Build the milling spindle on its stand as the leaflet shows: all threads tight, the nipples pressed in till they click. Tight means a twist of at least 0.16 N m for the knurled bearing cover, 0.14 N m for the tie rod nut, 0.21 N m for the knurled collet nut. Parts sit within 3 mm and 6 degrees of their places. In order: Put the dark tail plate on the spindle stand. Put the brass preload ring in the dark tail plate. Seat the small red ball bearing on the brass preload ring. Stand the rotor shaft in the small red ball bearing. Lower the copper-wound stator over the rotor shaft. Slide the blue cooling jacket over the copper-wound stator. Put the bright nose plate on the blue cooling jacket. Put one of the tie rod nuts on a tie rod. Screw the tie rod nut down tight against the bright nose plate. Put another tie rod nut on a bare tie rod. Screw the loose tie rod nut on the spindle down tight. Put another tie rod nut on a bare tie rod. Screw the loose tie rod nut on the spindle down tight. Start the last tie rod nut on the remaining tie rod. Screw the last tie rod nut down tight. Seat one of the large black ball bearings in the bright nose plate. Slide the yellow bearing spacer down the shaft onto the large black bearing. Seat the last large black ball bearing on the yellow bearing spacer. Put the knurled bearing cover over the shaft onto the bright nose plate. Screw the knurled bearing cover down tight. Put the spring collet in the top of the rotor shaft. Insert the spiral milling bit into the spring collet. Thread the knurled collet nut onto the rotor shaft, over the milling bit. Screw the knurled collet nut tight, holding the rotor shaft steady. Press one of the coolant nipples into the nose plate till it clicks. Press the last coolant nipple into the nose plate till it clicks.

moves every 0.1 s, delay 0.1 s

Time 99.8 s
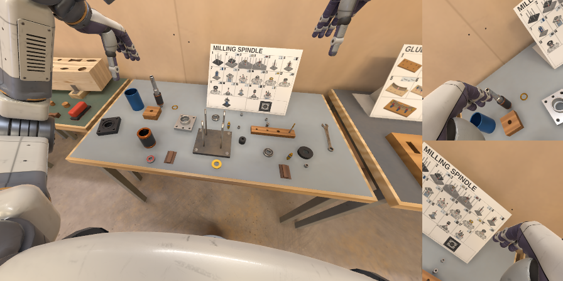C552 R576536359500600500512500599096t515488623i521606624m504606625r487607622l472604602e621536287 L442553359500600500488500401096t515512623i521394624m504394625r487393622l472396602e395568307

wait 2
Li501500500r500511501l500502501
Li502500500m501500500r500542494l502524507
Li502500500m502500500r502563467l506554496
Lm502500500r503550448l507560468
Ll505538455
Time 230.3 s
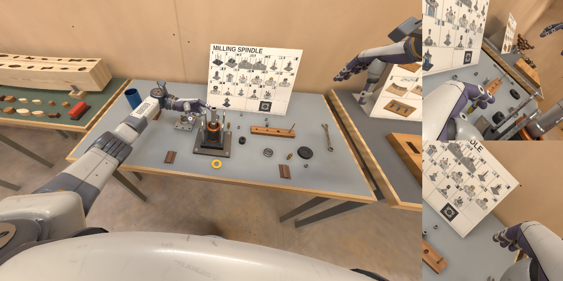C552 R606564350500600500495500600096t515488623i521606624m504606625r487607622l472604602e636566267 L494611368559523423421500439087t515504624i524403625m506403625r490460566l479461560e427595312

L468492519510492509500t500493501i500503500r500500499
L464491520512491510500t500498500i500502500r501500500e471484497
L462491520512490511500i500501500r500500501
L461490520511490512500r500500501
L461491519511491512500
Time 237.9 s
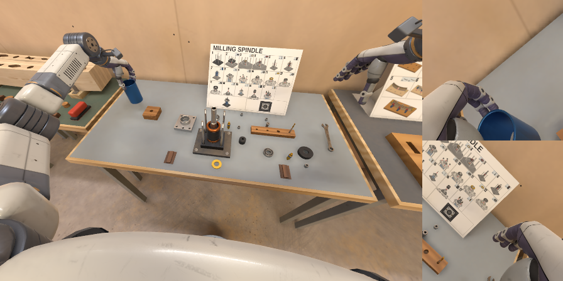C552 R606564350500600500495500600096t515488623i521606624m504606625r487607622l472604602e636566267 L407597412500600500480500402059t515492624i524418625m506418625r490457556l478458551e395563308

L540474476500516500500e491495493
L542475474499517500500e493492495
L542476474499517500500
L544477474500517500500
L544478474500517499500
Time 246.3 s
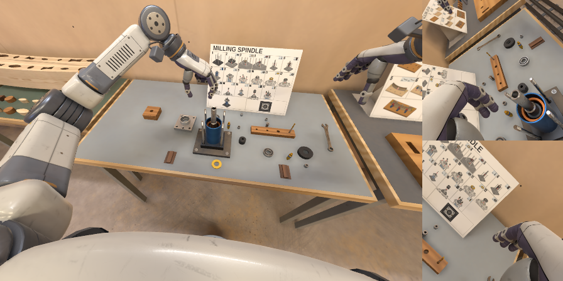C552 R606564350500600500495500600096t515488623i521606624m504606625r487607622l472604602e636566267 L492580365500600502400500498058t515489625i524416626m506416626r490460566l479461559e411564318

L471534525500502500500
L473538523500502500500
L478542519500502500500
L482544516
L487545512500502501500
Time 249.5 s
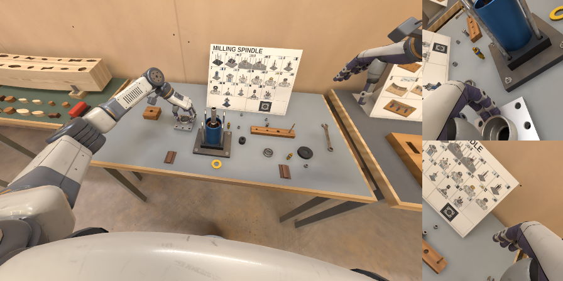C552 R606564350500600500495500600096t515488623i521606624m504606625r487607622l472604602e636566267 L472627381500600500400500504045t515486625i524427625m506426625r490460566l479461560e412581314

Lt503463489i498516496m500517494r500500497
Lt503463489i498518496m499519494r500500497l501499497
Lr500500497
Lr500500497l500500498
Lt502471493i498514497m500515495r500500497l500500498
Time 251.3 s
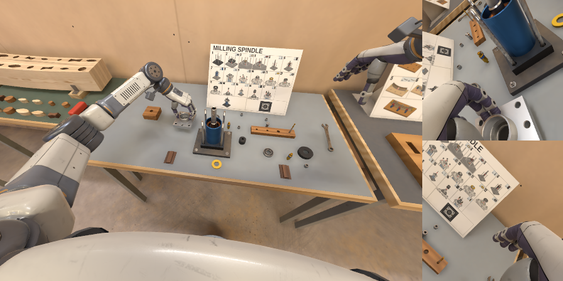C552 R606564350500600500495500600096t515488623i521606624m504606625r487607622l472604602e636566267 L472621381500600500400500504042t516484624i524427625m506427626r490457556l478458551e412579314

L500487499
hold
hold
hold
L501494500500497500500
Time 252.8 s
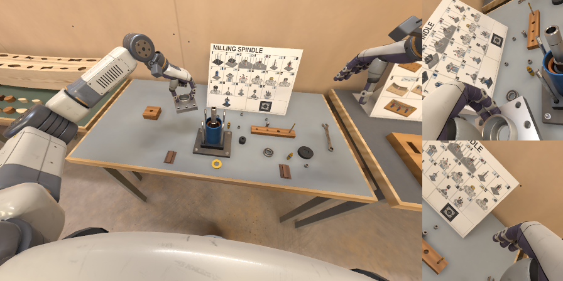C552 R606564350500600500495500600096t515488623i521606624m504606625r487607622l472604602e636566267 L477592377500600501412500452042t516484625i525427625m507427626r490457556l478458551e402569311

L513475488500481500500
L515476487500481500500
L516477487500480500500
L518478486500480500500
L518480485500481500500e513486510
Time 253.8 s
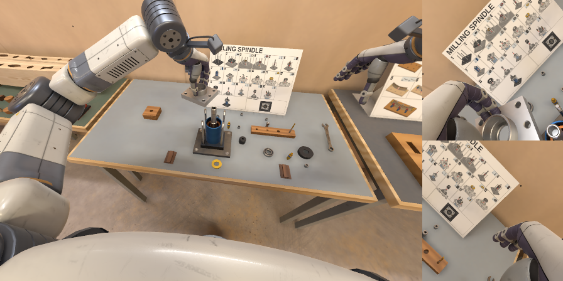C552 R606564350500600500495500600096t515488623i521606624m504606625r487607622l472604602e636566267 L495571362499600501465501406042t516484625i525427625m507427626r490457556l478458551e411556319

L522494481500481500500
L520500483500482500500e528486511
L517507486500483500500e522484507
L511514490500487500500e514488504
L506519494500492501500e506491501
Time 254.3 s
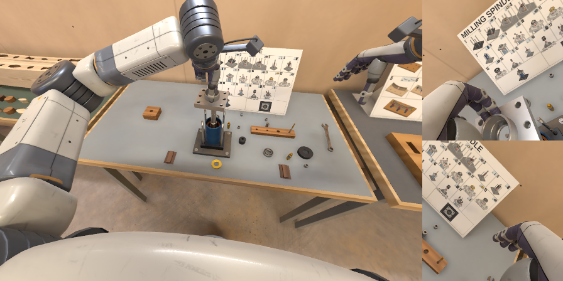C552 R606564350500600500495500600096t515488623i521606624m504606625r487607622l472604602e636566267 L505572354499600501497501400042t516484625i525427625m507427626r490457556l478458551e424550325

Re500501500 L502521498e499492499
L500519499499499500500e497494499
Re501496498 L500513500e495496500
L499511499e497501499
L500505500
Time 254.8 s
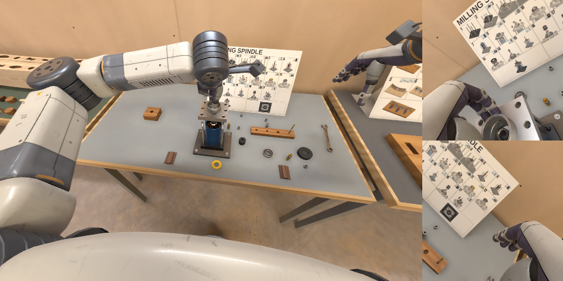C552 R606564350500600500495500600096t515488623i521606624m504606625r487607622l472604602e636566266 L506582353498600501502501400042t516484625i525427625m507427626r490457556l478458551e425547325

hold
hold
Lt504463488i497518495
hold
hold
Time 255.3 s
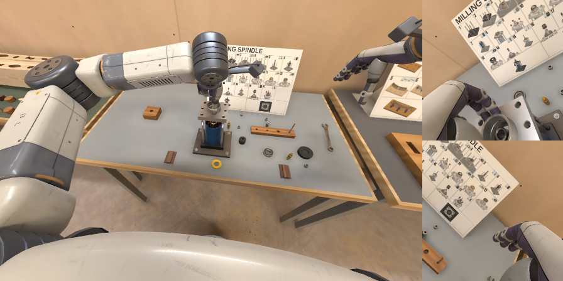C552 R606564350500600500495500600096t515488623i521606624m504606625r487607622l472604602e636566267 L506582353498600501502501400042t516484624i524427625m507427626r490457556l478458551e425547325

L500501499500499500500
L500503499
L500505499499499500500
L501506499
L500507499
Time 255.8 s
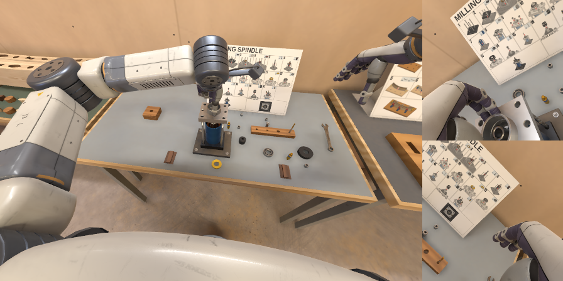C552 R606564350500600500495500600096t515488623i521606624m504606625r487607622l472604602e636566267 L506584353498600500503500400042t517483624i524427625m506427626r490457556l478458551e425548325

L500507500
L500508500
L500510500
L500512499
L500511499
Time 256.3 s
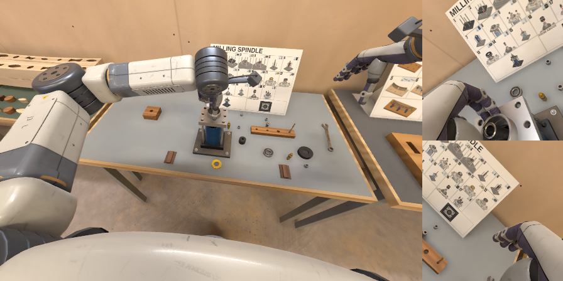C552 R606564350500600500495500600096t515488623i521606624m504606625r487607622l472604602e636566267 L506590352498600500503500400042t516483624i524427625m506427626r490457556l478458551e425551325

L500510499
L500508500
L500506500
L500504500
hold
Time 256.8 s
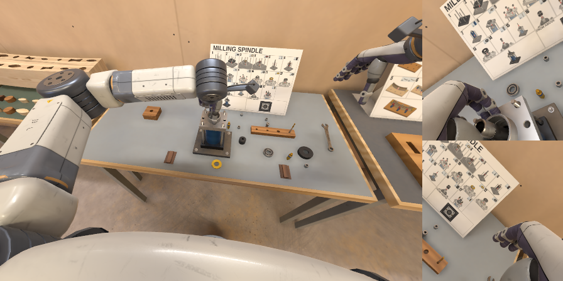C552 R606564350500600500495500600096t515488623i521606624m504606625r487607622l472604602e636566267 L506594353498600500503500400042t516483624i524427625m506427626r490457556l478458551e424554325

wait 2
L500501499t501481496i499509498m500510497
Lt500499500i500500501m500501500
Lt500502500i500498500m500498500
Lt500504500i500496500m500496500
Lt500509499i500490499m500490499r500501502l500501501
L500501500t500508500i499488500m500489499r500503503l500501504
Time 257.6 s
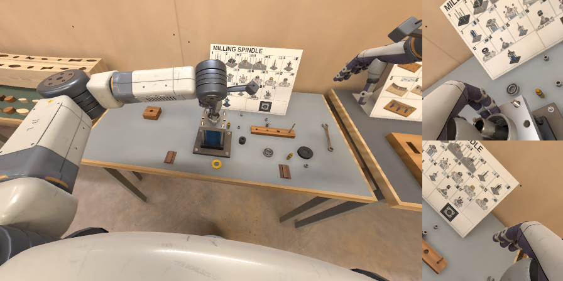C552 R606564350500600500495500600096t515488623i521606624m504606625r487607622l472604602e636566267 L506595352498600500503500400047t516486624i524424625m506424626r490457556l478458551e424554325

Lt499503500i499494500m500493500r500501505l500501503
Lm500499500r500501503l501501505
Li500502500r500500502l501501504
Lt500499500r500500502l501501504
Lt500499500r500500502l500500502
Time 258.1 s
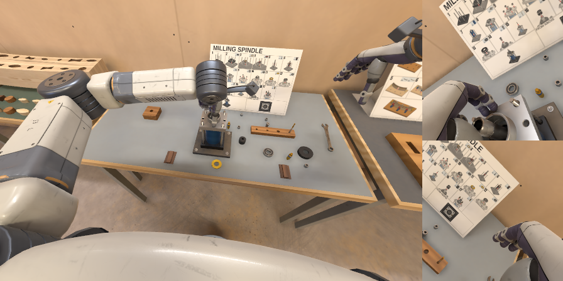C552 R606564350500600500495500600096t515488623i521606624m504606625r487607622l472604602e636566267 L506595352498600500503500400062t515492624i523415625m507415625r490459561l479460557e424554325

Lr500500502l500500502
L500498500r500500502
L500495500r500500502
L500490500r500500502
L500484500e502488501
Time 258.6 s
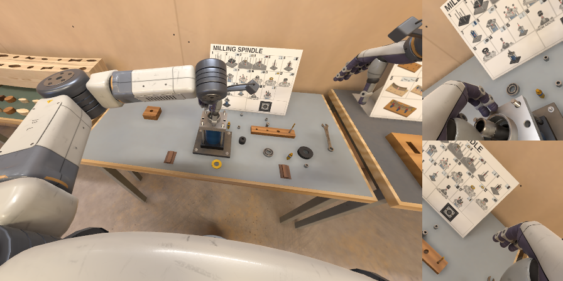C552 R606564350500600500495500600096t515488623i521606624m504606625r487607622l472604602e636566267 L506594352498600500503500400061t515491624i524416625m506415625r490459565l478461560e424554325

L500477500r500501501
L501472500
L501473500
L500479500
L500486500
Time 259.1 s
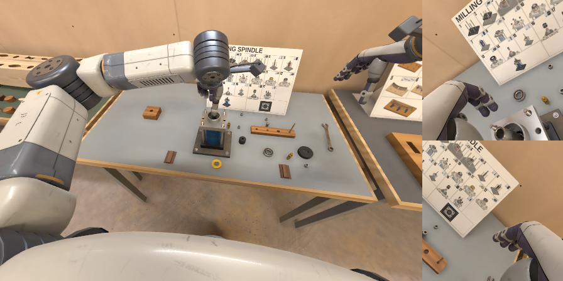C552 R606564350500600500495500600096t515488623i521606624m504606625r487607622l472604602e636566267 L506581352498600500503500400061t515491624i524416625m506415625r490460566l478461560e425547325

hold
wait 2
Rm500499500
Ri498500500m500485500r500492501l500498501
Ri496500500m500453485r500462496l502480507
Ri495500500m501445465r502437471l505449498
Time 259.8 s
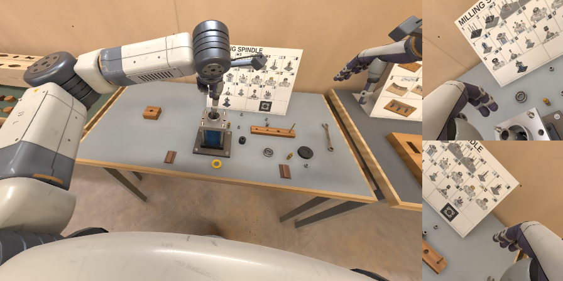C552 R606564350500600500495500600096t515488623i521606624m504602625r488605622l472604603e636566267 L506579352498600500503500400061t515491624i524416625m506415625r490460566l478461560e426546325

Rm502460454r502448450l507439471
Ri498500500m502483465r502475452l505460452
Rr501496474l502487463
Rl500501486
Rl501500498
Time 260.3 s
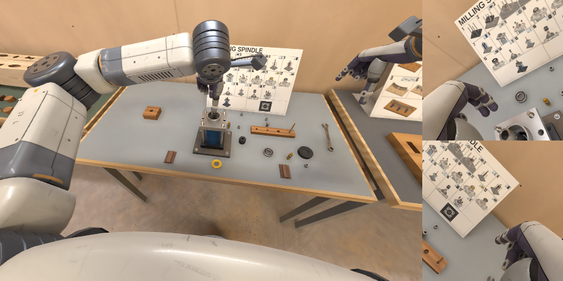C552 R606564350500600500495500600071t515488623i515605624m506544576r490540569l479538565e636566267 L506579352498600500503500400061t515491624i524416625m507415625r490460566l478461560e426546325

R498503501t500511501i500489501r500500499l500500497 L496497501
R496508502l500500497 L490493502500501500500
R490516504500499501500t500514501i500486501 L479489505500503500500
R483523507500499502500t500512500i500487500 L466487508500506500500
R477527510500500502500t500513500i500487500 L454488511500507500500e453498480
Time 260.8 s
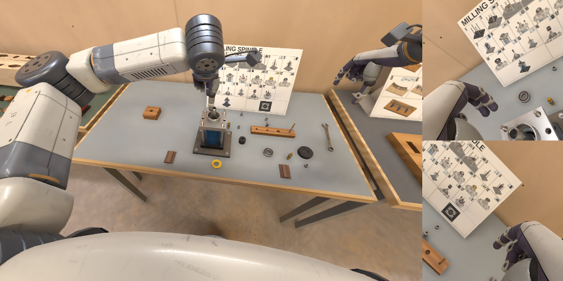C552 R604567350499600500495500600053t515500624i515593625m506543575r490540567l478539560e635568267 L502576353498600500501500400061t515491624i524416625m507415625r490460566l478461560e421545323

R472528511500500502500t500512500i500488500 L448491512500507499500e448500474
R469528512500499502500t500511500i500488500 L445494512500507499500
R469527513500499502500t500510500i500488500 L445497512500508500500
R469526514500499502500t500509500i500489500 L444498513500508500500
R468526514500499503500t500509500i500495500 L444499513500508499500
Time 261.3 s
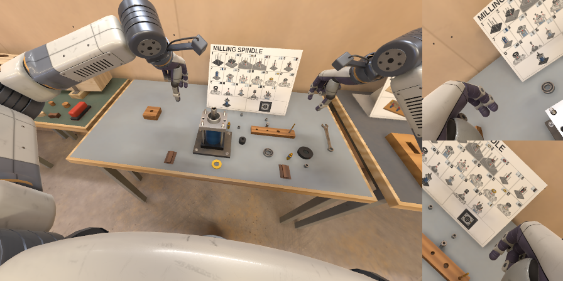C552 R590582356496600500494500600025t515518625i515572625m506543575r490540567l478539560e631575271 L475572359499600500488500401061t515491624i524416625m506415625r490460566l478461560e396547310

R468526513t500499500i500499500 L444500513500507499500
R468526513500500502500t501508498i501490498m500501498r500501498l501500498 L444500513500507499500
R468525513500500502500t500504500i500498500m500501500r500500499l501500500 L445501513500507500500e476502468
R467525514500499503500t500509498i500494498m500500499r500500499l500500499 L444501513500506500500e479500469
R467525514500499503500t499500501i499504501m500500501r500500501l500500501 L444501513500504500500e483500473
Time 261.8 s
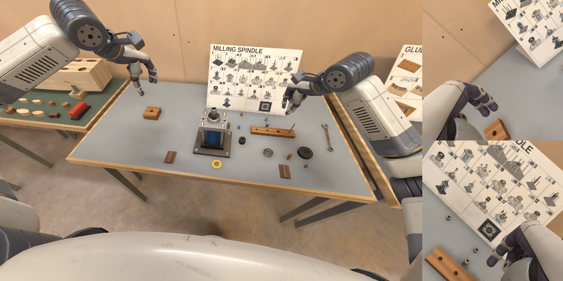C552 R573595363492600499493500600010t516528624i516562625m506544573r490540565l479539559e623583278 L446572366500600500475500403061t515491624i524416625m507415625r490460566l478461560e379550292

R468526513 L444501513500502500500
R468525513500500502500 L446501513
R468526513500499502500 L448501512
R468526513500499502500 L457501510
R469527512500500503500 L469500507
